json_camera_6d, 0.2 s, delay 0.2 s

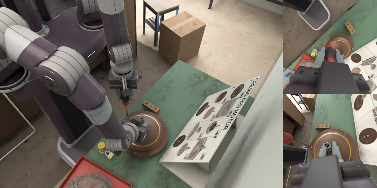R 5 123 861, 34 -7 94, 87 39 -29, 18. L -63 7 823, 0 60 80, 100 0 -1, 33. Base. Camera 865, 0 -60 -80
{"right": {"position": [0.005, 0.123, 0.861], "rotation": [0.347, -0.917, -0.197, 0.874, 0.392, -0.287], "gripper": 0.018}, "left": {"position": [-0.063, 0.007, 0.823], "rotation": [0.005, -0.798, 0.603, 1.000, 0.002, -0.006], "gripper": 0.033}, "base": [0.000, 0.000, 0.000]}

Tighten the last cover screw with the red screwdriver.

{"right": {"position": [0.005, 0.123, 0.861], "rotation": [0.347, -0.917, -0.197, 0.873, 0.393, -0.288], "gripper": 0.000}, "left": {"position": [-0.063, 0.009, 0.825], "rotation": [0.005, -0.798, 0.602, 1.000, 0.003, -0.004], "gripper": 0.023}, "base": [0.000, 0.000, 0.000]}
